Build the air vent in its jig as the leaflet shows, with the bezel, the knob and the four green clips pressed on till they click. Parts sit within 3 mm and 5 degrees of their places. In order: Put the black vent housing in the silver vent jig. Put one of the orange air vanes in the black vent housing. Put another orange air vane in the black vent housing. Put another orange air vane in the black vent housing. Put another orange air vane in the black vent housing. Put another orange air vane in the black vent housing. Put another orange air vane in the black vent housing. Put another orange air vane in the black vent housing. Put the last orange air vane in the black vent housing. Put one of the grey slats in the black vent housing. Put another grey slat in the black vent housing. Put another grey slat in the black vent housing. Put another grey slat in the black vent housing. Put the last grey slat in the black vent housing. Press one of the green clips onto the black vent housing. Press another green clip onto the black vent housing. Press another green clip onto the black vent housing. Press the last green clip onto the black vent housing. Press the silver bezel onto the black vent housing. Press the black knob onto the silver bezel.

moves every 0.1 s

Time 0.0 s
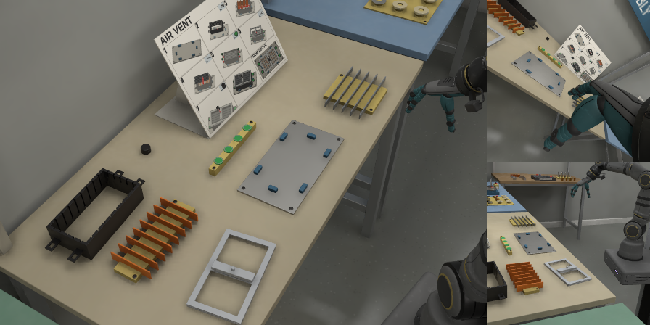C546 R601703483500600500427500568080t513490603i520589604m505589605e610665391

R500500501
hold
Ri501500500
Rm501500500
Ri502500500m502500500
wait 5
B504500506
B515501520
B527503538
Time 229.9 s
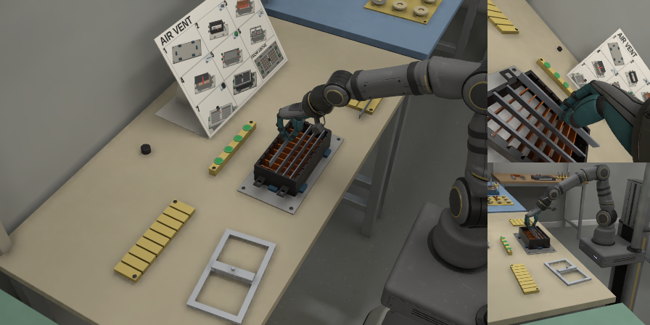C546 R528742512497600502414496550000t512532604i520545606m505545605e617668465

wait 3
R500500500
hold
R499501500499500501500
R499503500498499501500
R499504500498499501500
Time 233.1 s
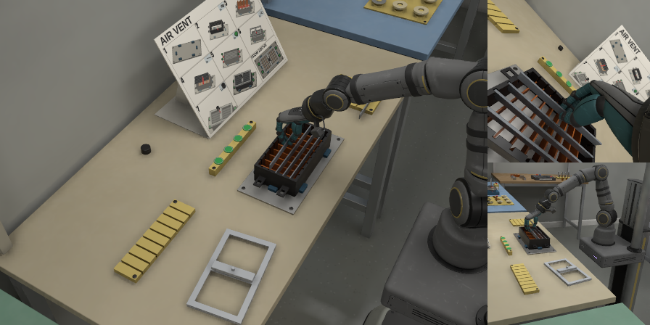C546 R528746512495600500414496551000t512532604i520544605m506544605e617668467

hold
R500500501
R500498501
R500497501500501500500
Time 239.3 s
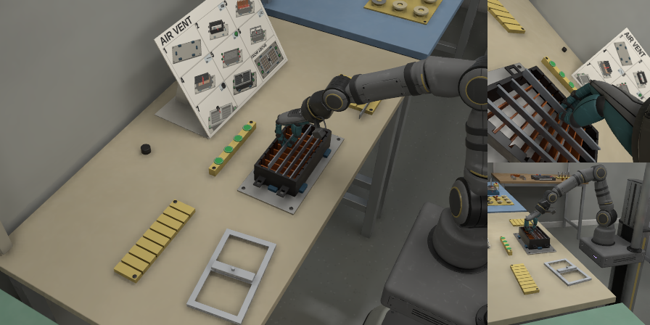C546 R527747512495600500411496546000t512532604i520545605m506544605e617669469

R500501500
hold
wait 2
R500501500
R500502500501500499500
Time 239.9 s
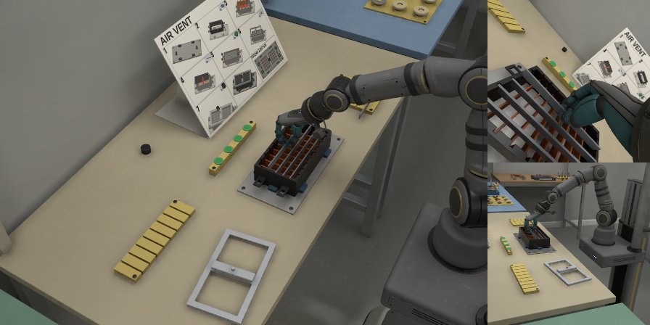C546 R527748512495600500411496546000t512532604i520545605m506544605e617669469

hold
R500502500502500499500
R500503500i499497500m499498499
R500504500502500500500t501505499
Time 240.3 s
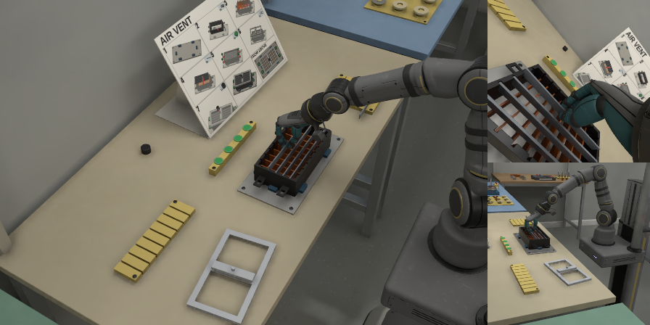C546 R527749512496600501411496546000t512533604i520545605m506544605e616669469

R500505500502500501500
R500505500502500502500t501504499i500498499m500498499
R500503500502500502500t500502499i500499499m500499499
R500502500t500500499i500501500m500501500
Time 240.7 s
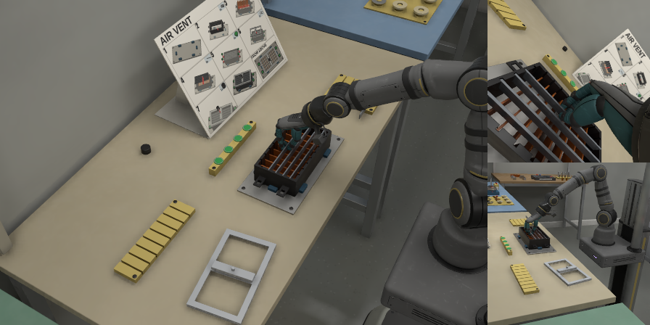C546 R527750512494600504411493545000t512532604i520545606m505544605e616669468

Rt500499500i500502500m500501500
Rt500498500i500502500m500502500
Rt500497500i500503500m500502500
Rm500502500
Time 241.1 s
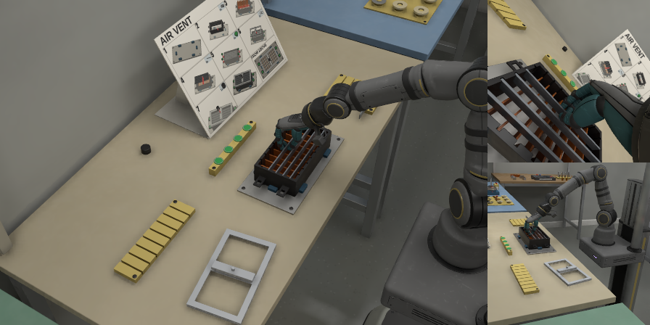C546 R527750512494600504411493545003t512531604i520548606m505547605e616669468

Rt500496500
hold
Rt500495501
R501500500
Rt500495501
Rt500494502
hold
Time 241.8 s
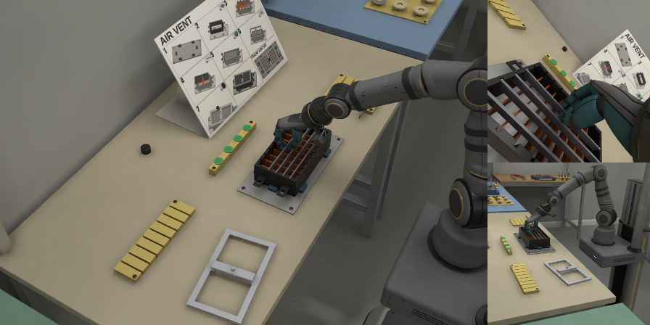C546 R527750512494600504411493545005t512531603i520549606m505548605e616669468

hold
Rt500493501
R501496500
R501488500
R505478504t500490502i500504500m500504500e510497495
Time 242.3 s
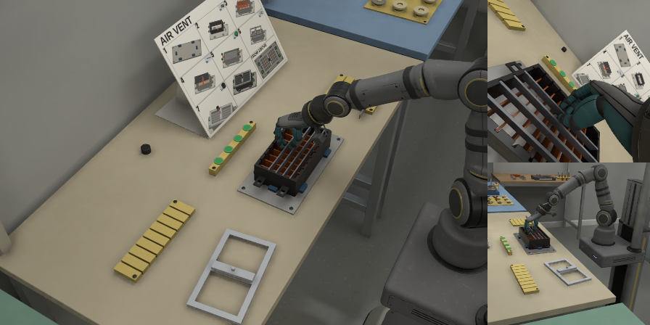C546 R527748512494600504411493546008t512528604i520549606m505548605e616668468

R511469510t500490502i500503500
R522470522t500492501
R535480534499500499500t500502500
R545492544499501499500t500506499
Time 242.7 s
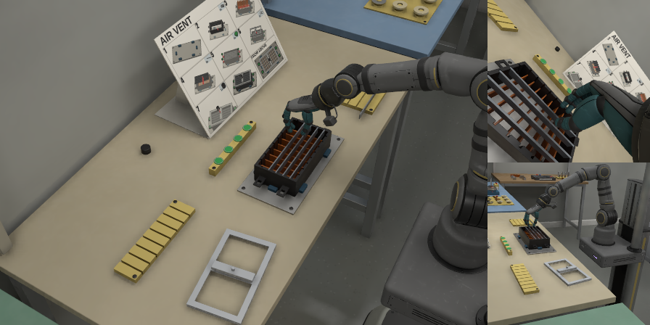C546 R535740519494600504411493546017t512522605i520552606m505551605e621667465

R550499549499501498500t500506499
R553501551499501498500
R553501552499501498500t500502500
R554502552e530512524
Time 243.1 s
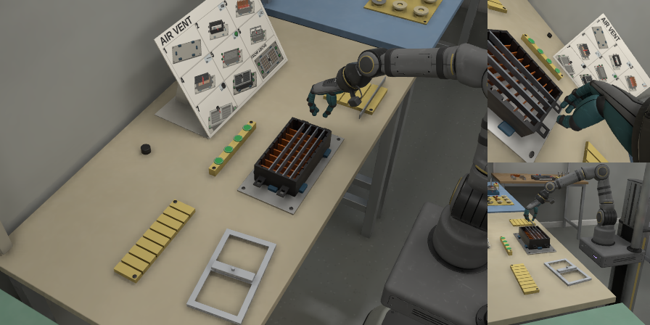C546 R552740534496600503412495547013t513526605i520552606m505551605e629669470

R554503552499501498500e529515525
R554503552499502498500
R554502552
R553502551499502498500
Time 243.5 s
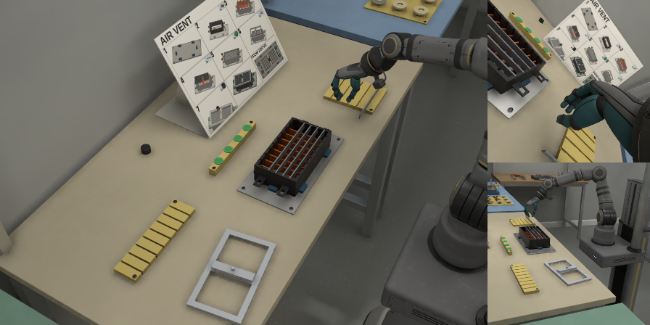C546 R569741550498600502412497548012t513527605i520552606m505551605e638674478

R553503551
R553505551499501498500
R552508550499501498500
R545517543
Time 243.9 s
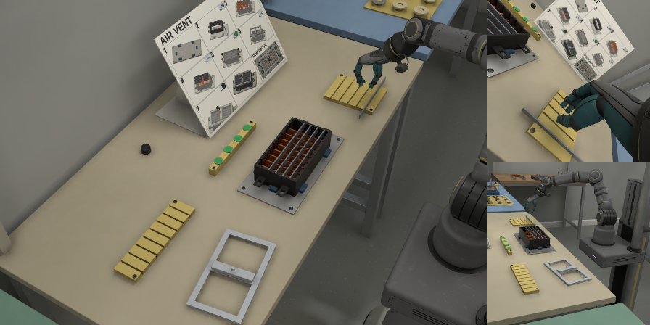C546 R586743566499600500413499549012t513527605i520552606m505551605e644681486

R532529531499501499500
R518536518
R508536509
R503531503
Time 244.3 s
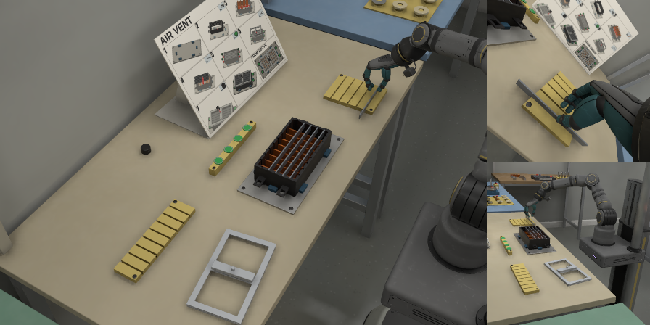C546 R593753572500600499413500550012t513527605i520552606m505551605e647687492

R500525501
R500517500
hold
hold
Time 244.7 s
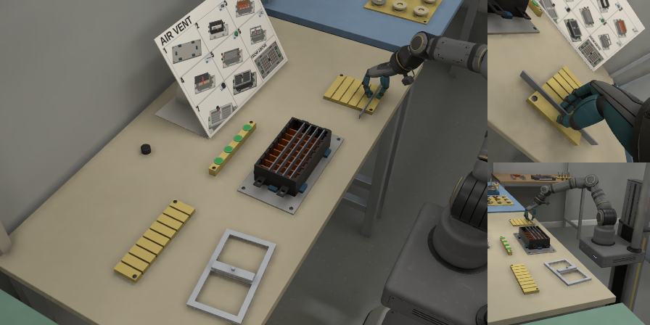C546 R593759572500600500413500550012t513527605i520552606m505551605e648689494

R499501500
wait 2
R498501500500501499500
Rt500504500i500496500m500497500
Rt500506500i500494500m500495500
